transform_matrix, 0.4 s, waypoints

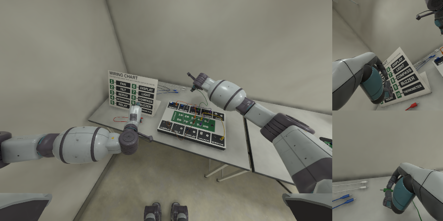R 870 -238 120, 29 25 -92, 67 -74 1, 0, tips 24 43 133, 27 69 135, 9 56 79. L 566 182 189, 67 20 -72, -74 3 -68, 6, tips 24 -40 133, 26 -77 135, 9 -54 92. Base. Head 0 51. Camera 133 0 741, 63 0 -78, 0 -100 0
right matrix: 0.681 0.672 0.293 0.870 0.622 -0.741 0.255 -0.238 0.388 0.009 -0.922 0.120; gripper: 0.000; thumb: 0.024 0.043 0.133; index: 0.027 0.069 0.135; middle: 0.009 0.056 0.079
left matrix: 0.113 -0.737 0.667 0.566 -0.980 0.029 0.198 0.182 -0.165 -0.676 -0.719 0.189; gripper: 0.006; thumb: 0.024 -0.040 0.133; index: 0.026 -0.077 0.135; middle: 0.009 -0.054 0.092
base: 0.000 0.000 0.000
head: 0.000 0.888

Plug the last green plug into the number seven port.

right matrix: 0.566 0.816 0.115 0.826 0.801 -0.578 0.159 -0.226 0.197 0.002 -0.980 0.131; thumb: 0.026 0.053 0.128; index: 0.030 0.060 0.130; middle: 0.009 0.055 0.079
left matrix: -0.010 -0.771 0.637 0.571 -0.973 0.155 0.173 0.178 -0.232 -0.618 -0.751 0.187; index: 0.026 -0.078 0.135; middle: 0.009 -0.055 0.093
head: -0.001 0.885
